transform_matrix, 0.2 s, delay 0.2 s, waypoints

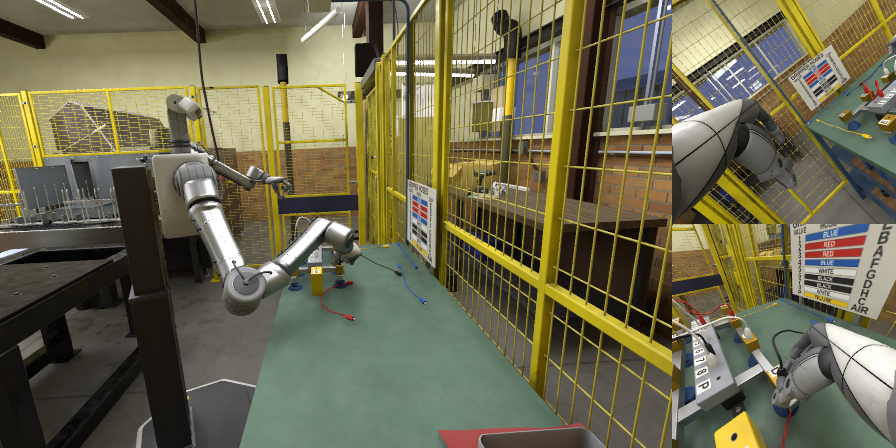R 529 -267 943, -15 61 -78, 97 24 0, 2, tips 18 37 121, 19 62 123, 7 49 68, -11 46 60. L 578 474 1112, 37 -31 -88, -67 56 -48, 13, tips 16 -30 122, 18 -71 123, 7 -47 81, -11 -44 72. Base. Camera -1 -1358 1369, 42 88 -22, 90 -44 -4
right matrix: -0.190 0.971 -0.147 0.529 0.756 0.240 0.609 -0.267 0.627 0.004 -0.779 0.943; gripper: 0.002; thumb: 0.018 0.037 0.121; index: 0.019 0.062 0.123; middle: 0.007 0.049 0.068; ring: -0.011 0.046 0.060
left matrix: -0.643 -0.671 0.369 0.578 -0.766 0.565 -0.308 0.474 -0.002 -0.481 -0.877 1.112; gripper: 0.013; thumb: 0.016 -0.030 0.122; index: 0.018 -0.071 0.123; middle: 0.007 -0.047 0.081; ring: -0.011 -0.044 0.072
base: 0.000 0.000 0.000

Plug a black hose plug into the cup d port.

right matrix: -0.193 0.970 -0.148 0.530 0.759 0.243 0.604 -0.270 0.622 0.004 -0.783 0.949; gripper: 0.004; thumb: 0.017 0.035 0.121; index: 0.020 0.063 0.124; middle: 0.007 0.048 0.068; ring: -0.011 0.045 0.061
left matrix: -0.642 -0.673 0.368 0.579 -0.767 0.566 -0.303 0.473 -0.005 -0.477 -0.879 1.112; gripper: 0.012; index: 0.018 -0.071 0.124; middle: 0.007 -0.047 0.080; ring: -0.011 -0.043 0.071
